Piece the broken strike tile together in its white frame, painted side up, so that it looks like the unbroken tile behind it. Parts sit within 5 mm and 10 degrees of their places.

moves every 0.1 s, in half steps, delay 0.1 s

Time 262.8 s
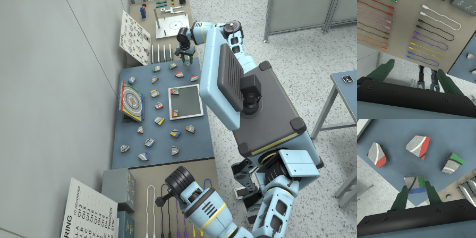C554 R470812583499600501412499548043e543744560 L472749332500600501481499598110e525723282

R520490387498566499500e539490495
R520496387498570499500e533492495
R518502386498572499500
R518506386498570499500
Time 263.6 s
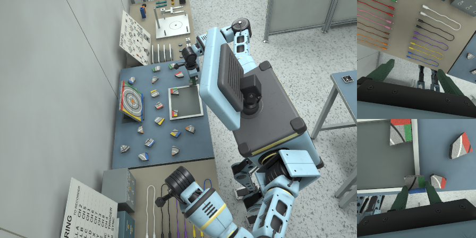C554 R478813538500600500482499598043e550741559 L472749331500600501481499598110e525722282

R504508474498510499500
R503502490
hold
hold
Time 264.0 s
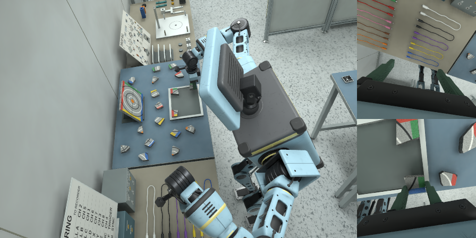C554 R478814535500600500486500599043e549741559 L472749332500600501481499598110e525722282

hold
R500502500
R500506500
R499508502
R499508502
R500510500
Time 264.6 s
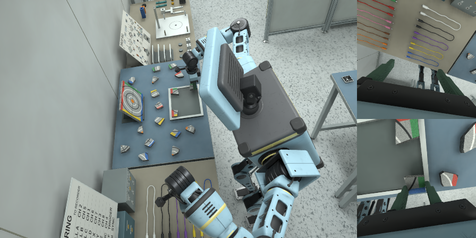C554 R478816535500600500486500599043e549741559 L472749332500600501481499598110e525722282

R500510500
R500508500
R501510498
R501510498
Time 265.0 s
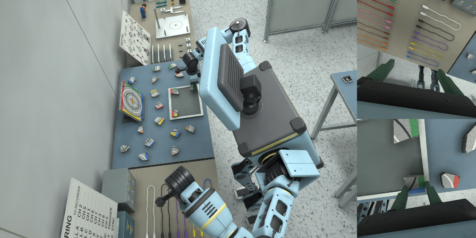C554 R478818535500600500486500599043e548741559 L472749332500600501481499598110e525722282

R500510500
R499508502
R501506502
R503504503
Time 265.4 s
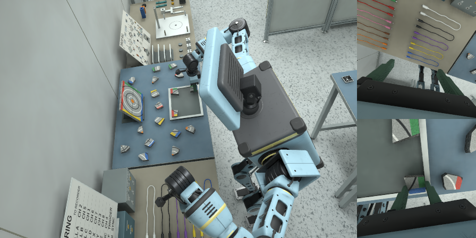C554 R478820535500600500486500599043e547741559 L472749332500600501481499598110e525722282

hold
hold
R500500500500500500514
hold
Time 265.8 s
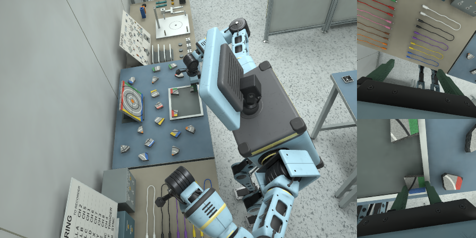C554 R479820535500600499486500599043e548741559 L472749331500600501481499598110e525722282

hold
hold
hold
R500492500
